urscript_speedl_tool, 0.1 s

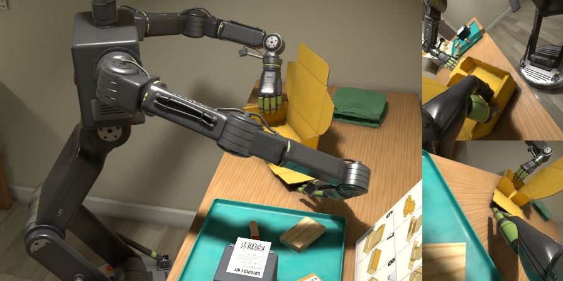R 279 906 1151, -3 100 7, -24 -7 97, 29, tips 56 104 74, 27 141 100, 4 153 103, -17 143 101, -40 123 85. L 165 834 1623, 2 100 9, 20 -9 98, 3, tips 17 -35 124, 20 -57 123, 4 -49 125, -13 -51 122, -28 -53 109. Base. Camera 1732, -1 50 86, 100 2 0

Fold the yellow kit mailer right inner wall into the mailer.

speedl(in_tool([0.005, 0.038, -0.014, -0.08, -0.01, -0.01]), a=5) # right
rq_move(178) # right
set_thumb([0.000, 0.000, 0.000]) # right
set_index([0.000, 0.000, 0.000]) # right
set_middle([0.000, 0.005, -0.010]) # right
set_ring([0.000, 0.000, 0.000]) # right
set_little([0.000, 0.000, 0.000]) # right
speedl(in_tool([0.000, 0.000, 0.000, 0.00, 0.00, 0.00]), a=5) # left
rq_move(255) # left
set_thumb([0.000, 0.000, 0.000]) # left
set_index([0.000, 0.000, 0.000]) # left
set_middle([0.000, 0.000, 0.000]) # left
set_ring([0.000, 0.000, 0.000]) # left
set_little([0.000, 0.000, 0.000]) # left
set_base([0.000, 0.000, 0.00])
